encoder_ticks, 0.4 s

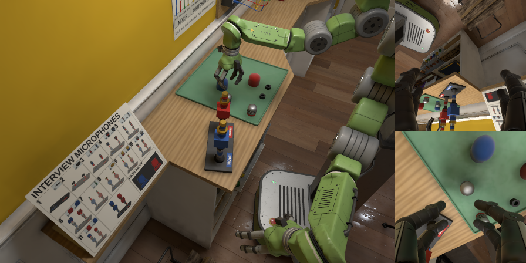R joints -7 -16 65 52 136 126 -79, 488 -144 154, 0 0 -100, -75 -67 0, 46, tips 18 -31 146, 18 31 147, -18 31 147, -18 -30 147. L joints 69 -5 52 55 132 165 -103, 305 503 179, 26 -43 -87, 85 52 0, 126, tips 18 74 147, 18 -74 147, -18 -74 147, -18 74 147. Torso joints 841. Base. Camera 435 830 946, 12 -64 -76, -98 -20 0
1966,1865,2793,2636,3590,3485,1148,46,18,-31,146,18,31,147,-18,31,147,-18,-30,147,2835,1993,2637,2671,3552,3920,877,126,18,74,147,18,-74,147,-18,-74,147,-18,74,147,841,0,0,2048

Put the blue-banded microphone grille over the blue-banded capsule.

2006,1877,2717,2613,3663,3349,994,46,18,-31,146,18,31,147,-18,31,147,-18,-30,147,2835,1994,2636,2671,3552,3920,877,126,18,74,147,18,-74,147,-18,-74,147,-18,74,147,841,0,0,2048
